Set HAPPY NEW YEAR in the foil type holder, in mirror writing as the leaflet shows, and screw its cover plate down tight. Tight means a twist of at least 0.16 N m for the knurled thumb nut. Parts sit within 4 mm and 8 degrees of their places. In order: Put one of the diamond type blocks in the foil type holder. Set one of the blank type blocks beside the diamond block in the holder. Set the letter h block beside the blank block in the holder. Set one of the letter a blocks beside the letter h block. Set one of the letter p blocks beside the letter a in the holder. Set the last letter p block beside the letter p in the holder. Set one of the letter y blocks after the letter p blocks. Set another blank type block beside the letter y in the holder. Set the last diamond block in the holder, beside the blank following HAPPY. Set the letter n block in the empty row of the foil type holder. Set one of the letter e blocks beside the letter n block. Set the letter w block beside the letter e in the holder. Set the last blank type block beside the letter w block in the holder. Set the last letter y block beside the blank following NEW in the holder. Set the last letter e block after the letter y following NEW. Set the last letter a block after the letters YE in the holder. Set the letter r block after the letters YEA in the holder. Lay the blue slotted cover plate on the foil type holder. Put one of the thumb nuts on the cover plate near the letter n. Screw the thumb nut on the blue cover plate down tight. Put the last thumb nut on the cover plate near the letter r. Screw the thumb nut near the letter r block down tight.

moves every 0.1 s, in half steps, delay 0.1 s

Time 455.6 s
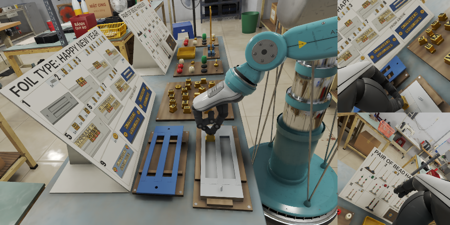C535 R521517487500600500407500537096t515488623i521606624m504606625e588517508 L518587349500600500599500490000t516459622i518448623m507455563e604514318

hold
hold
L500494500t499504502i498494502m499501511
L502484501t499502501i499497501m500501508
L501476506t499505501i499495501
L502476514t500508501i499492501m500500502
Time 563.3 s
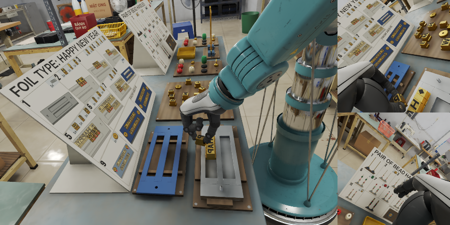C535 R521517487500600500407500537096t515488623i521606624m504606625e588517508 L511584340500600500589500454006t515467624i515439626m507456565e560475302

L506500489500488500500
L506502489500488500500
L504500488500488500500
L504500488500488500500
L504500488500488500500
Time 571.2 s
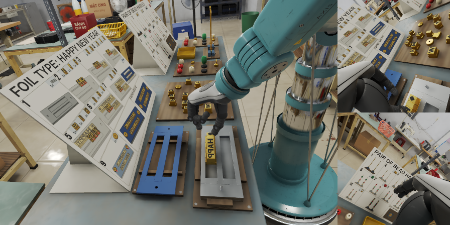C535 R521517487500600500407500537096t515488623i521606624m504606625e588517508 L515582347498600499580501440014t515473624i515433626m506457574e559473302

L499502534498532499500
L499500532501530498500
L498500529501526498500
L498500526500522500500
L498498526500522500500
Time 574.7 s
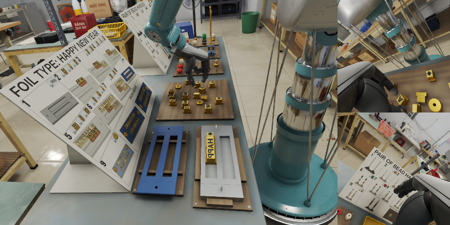C535 R521517487500600500407500537096t515488623i521606624m504606625e588517508 L517582409501600500411501454014t515473624i515433626m506457574e521489352

L501500536500532500500
L501502536500532500500
L502502534500532500500
L500500533499532502500
L500502530499530502500
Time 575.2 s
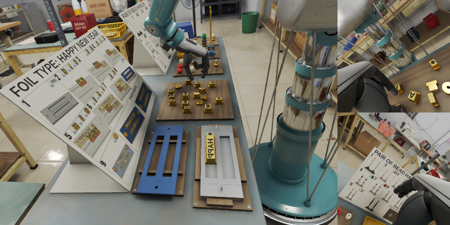C535 R521517487500600500407500537096t515488623i521606624m504606625e588517508 L517582418501600500402501482014t515473624i515433626m506457574e519492367

L500506527500526500500e503502552
L500514520500518500500e508508543
L500520513500510500500e510514533
L502524507500506500500
L502522504
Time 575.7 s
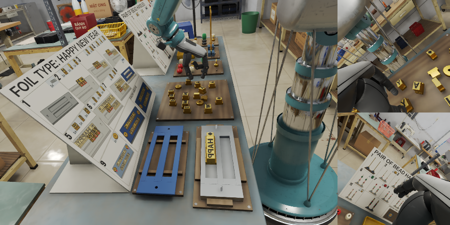C535 R521517487500600500407500537096t515488623i521606624m504606625e588517508 L517586424501600500400501501014t515473624i515433626m506457574e521495381

L502514501
hold
hold
L500504500
L500506500
L501508498
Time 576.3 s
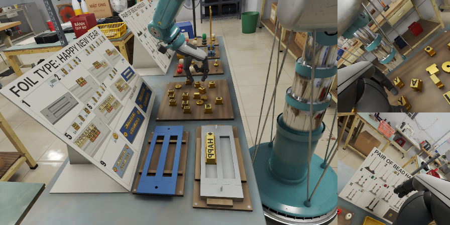C535 R521517487500600500407500537096t515488623i521606624m504606625e588517508 L517588424501600500400501501014t515473624i515433626m506457574e522497382

L501510498
L503512500
L500512500
L497510500
L499508502
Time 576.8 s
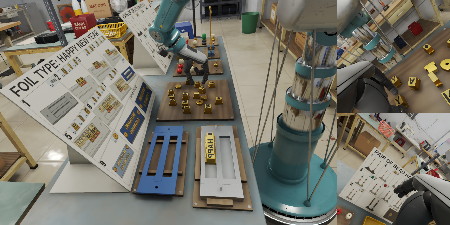C535 R521517487500600500407500537096t515488623i521606624m504606625e588517508 L517590424501600500400501501014t515473624i515433626m506457574e524499383

hold
hold
Lt501497500i500504500
Lt501494500i500506500
Li500506500
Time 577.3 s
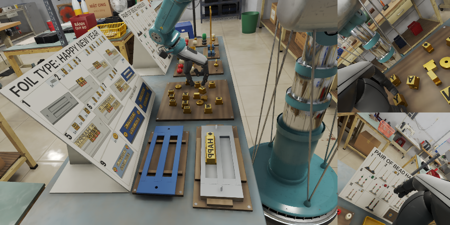C535 R521517487500600500407500537096t515488623i521606624m504606625e588517508 L517591424501600500400501501009t515471624i515436626m506457574e524500384

Lt500495500i500507500
Lt500499499i500503499
Lt500495499i501506498m500500499
Lt500493498i501507497m500500497
Lt500492498i501507498
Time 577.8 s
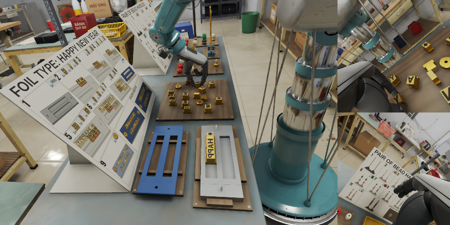C535 R521517487500600500407500537096t515488623i521606624m504606625e588517508 L517591424500600500400500501006t515469625i516440625m506457573e524500384

Lm500500497
Lm500500497
Lt501493498m500500497
hold
Lm500500497
hold
L498498499
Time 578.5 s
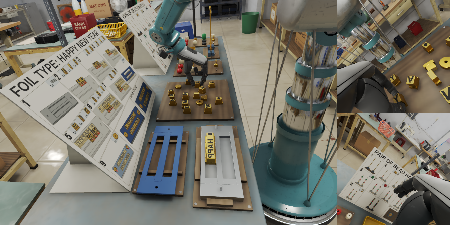C535 R521517487500600500407500537096t515488623i521606624m504606625e588517508 L517591424501600500400501501006t515468624i515439626m507456567e524500384

Lm500499498
L500496500
L500494500
L500492500
L500490500
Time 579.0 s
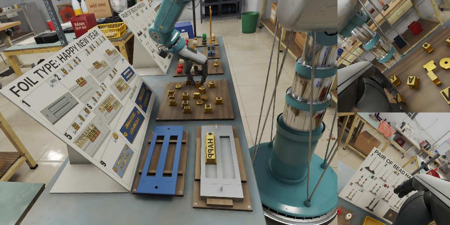C535 R521517487500600500407500537096t515488623i521606624m504606625e588517508 L517591424500600500400500501006t515468624i515439626m507455565e524499383

L499488502
L499488502
L500490500
L500490500
L500490500
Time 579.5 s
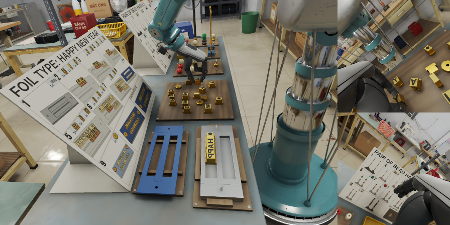C535 R521517487500600500407500537096t515488623i521606624m504606625e588517508 L517588424500600500400500501006t515468624i515439626m507455565e522497382

L500490500
L500490500
L501490498500498500500
L502492494500494500500
L503494490500492500500
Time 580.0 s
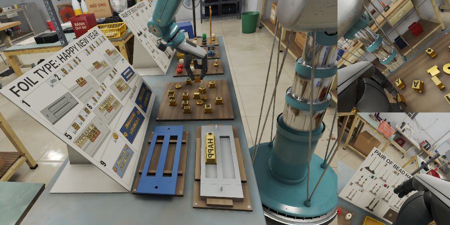C535 R521517487500600500407500537096t515488623i521606624m504606625e588517508 L517585424500600500400500500006t515468624i515439626m507455565e521495380

L504496485500488500500
L504498485500486500500
L505498486501486498500e495490476
L505498486501488498500e495490476
L502498484500488500500
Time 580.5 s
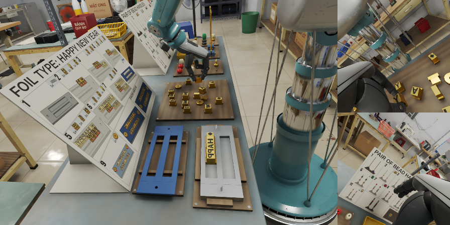C535 R521517487500600500407500537096t515488623i521606624m504606625e588517508 L518584421500600500401500490006t515468624i515439626m507455565e520494374

L502500484500486500500
L502500484500486500500
L504500485500486500500
L502500487500486500500
L504500485500486500500
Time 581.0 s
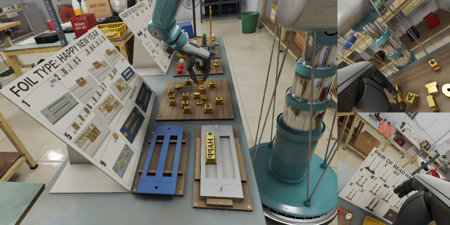C535 R521517487500600500407500537096t515488623i521606624m504606625e588517508 L519584416500600500403500476006t515468624i515439626m507455565e520492365

L504502485500486500500
L504502485500486500500
L502500484500488500500
L502500484500488500500
L500500483501486498500
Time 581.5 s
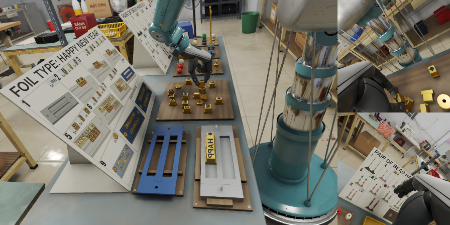C535 R521517487500600500407500537096t515488623i521606624m504606625e588517508 L519585412500600500407500464006t515468624i515439626m507455565e520492358

L502498484501486498500
L502498484500486500500
L501500486500486500500
L501500486500486500500
L501498486500486500500
